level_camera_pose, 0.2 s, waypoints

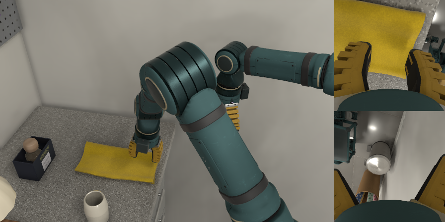R 164 615 752, 0 100 0, -21 0 98, 87. L -65 725 716, -10 99 9, 97 12 -21, 45. Camera 782, 0 62 79, 100 0 0
R541654438500600500479500598087 L484681429490599509597512479045

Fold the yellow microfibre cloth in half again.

L488682428488599510597514480043
